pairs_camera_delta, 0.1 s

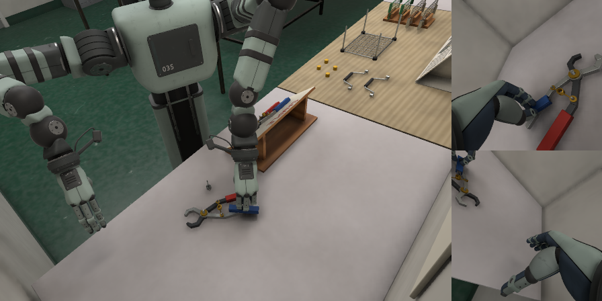R -301 136 719, 9 72 69, 48 57 -66, 81, tips 13 -10 103, 18 89 104, 3 89 105, -11 90 102. L 42 133 781, 5 74 67, -5 -66 75, 3, tips 12 -31 105, 20 -47 105, 6 -46 104, -8 -34 55. Base. Camera 675, -11 -71 -69

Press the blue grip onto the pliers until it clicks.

R: position x=+0 y=+0 z=+0 | L: position x=+0 y=+1 z=+4 rotation rx=+0.3 ry=-0.2 rz=+0.0 grip=+2 thumb thumb_x=+0 thumb_y=+0 thumb_z=+0 index index_x=+1 index_y=-1 index_z=+1 middle middle_x=+0 middle_y=-2 middle_z=+1 ring ring_x=+0 ring_y=+0 ring_z=+0 | base forward=+0 left=+0 turn_left=+0.0
